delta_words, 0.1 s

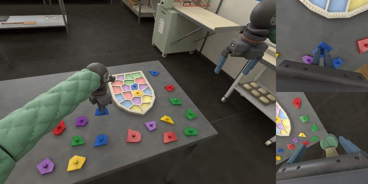R 402 308 471, 0 100 0, 100 0 3, 110. L -131 548 434, 0 100 0, 70 0 -72, 13. Base. Camera 615, 5 69 72, 100 -8 0

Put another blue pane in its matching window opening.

R away 1 L right 10 up 11 away 19 cw 10 close 4 B500500500
